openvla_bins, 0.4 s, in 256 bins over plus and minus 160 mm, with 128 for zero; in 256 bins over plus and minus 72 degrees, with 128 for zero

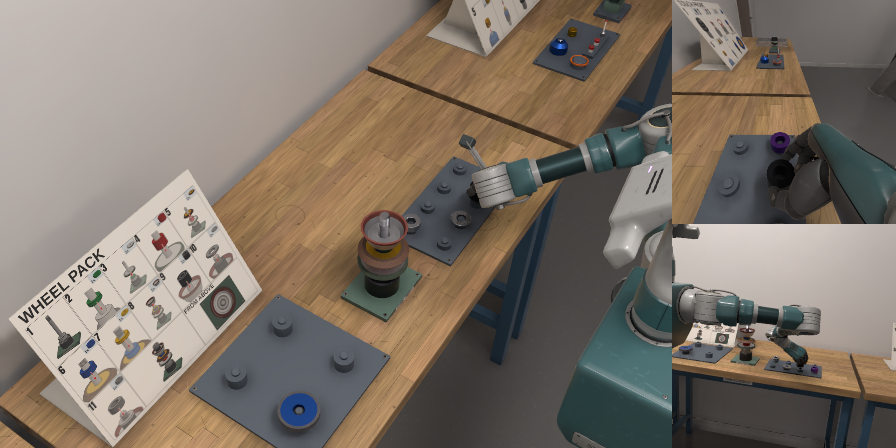R 315 -82 1703, -32 26 91, 80 -45 40, 20, tips 15 22 124, 15 70 125, 7 44 70, -10 40 62, -21 40 56. Base. Camera 1244, -2 -69 -73

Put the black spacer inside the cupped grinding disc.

94 123 74 128 117 117 15 128 128 128 128 128 128 128 128 125 128 128 126 127 128 126 128 128 128
